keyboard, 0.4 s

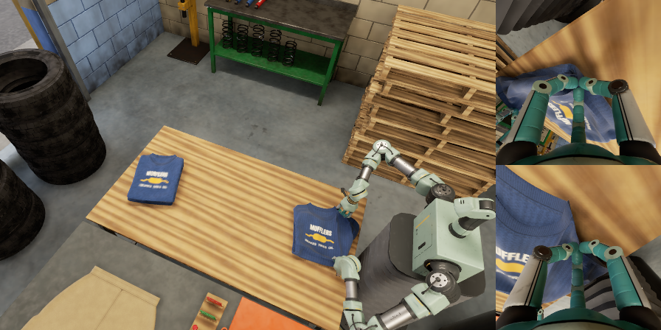R 620 1547 843, -4 100 1, 97 4 -23, 0, tips 0 -8 144, 8 5 144, -5 1 142. L 547 1568 543, 12 94 32, -32 34 -88, 3, tips 0 10 142, 7 -4 142, -8 -4 143. Base. Camera 1604, 3 80 60, 100 -4 0

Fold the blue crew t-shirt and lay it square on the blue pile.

R> a7 r17 w1 j1 z36 L> z24
